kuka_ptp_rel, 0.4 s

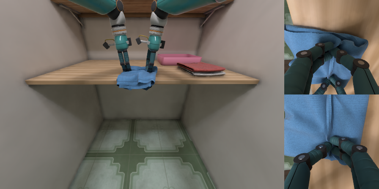R joints 111 20 -71 30 89 -79 30, 690 -18 836, 10 14 -98, 99 4 11, 0, tips 0 -7 146, 12 5 148, -12 6 147. L joints 113 37 -88 49 -77 72 37, 684 94 837, 11 -13 -99, 99 3 10, 0, tips 0 7 147, 12 -4 148, -12 -5 147. Torso joints 398. Base. Head 2 28. Camera 189 3 952, 88 3 -47, 3 -100 0

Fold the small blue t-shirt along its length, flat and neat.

R: GRIP(37.4)
R: SET_thumb({thumb_x 0.0, thumb_y -37.0, thumb_z 5.9})
R: SET_index({index_x 0.0, index_y 35.0, index_z 4.1})
R: SET_middle({middle_x 0.0, middle_y 31.5, middle_z 4.3})
L: GRIP(37.4)
L: SET_thumb({thumb_x 0.0, thumb_y 37.5, thumb_z 5.5})
L: SET_index({index_x 0.0, index_y -35.3, index_z 4.5})
L: SET_middle({middle_x 0.0, middle_y -34.0, middle_z 4.1})
